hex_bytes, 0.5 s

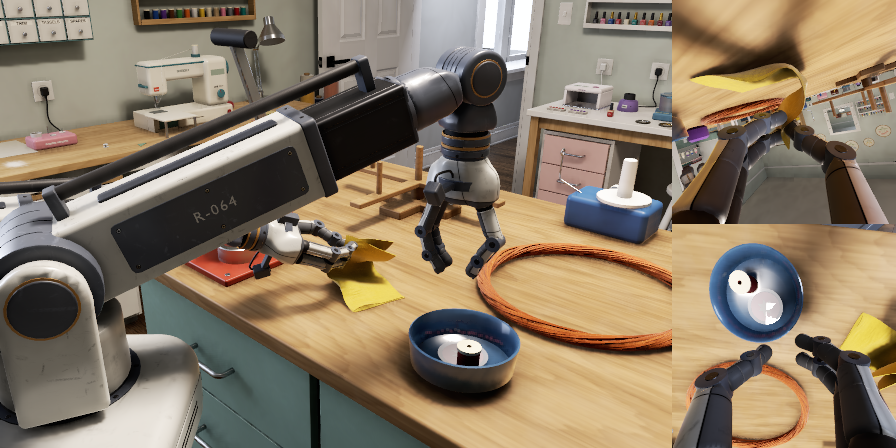R 160 342 721, 1 100 0, -81 1 59, 25, tips 0 -22 145, 12 20 147, -12 20 147. L 11 389 874, 85 36 40, -29 -32 90, 0, tips 0 8 146, 12 -5 147, -12 -5 147. Camera 1346, 0 37 93, 100 0 0

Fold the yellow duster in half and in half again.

800800800800800800CC180080080080080080080080080087664182FA178B0B97FFF800800800800800800800800800
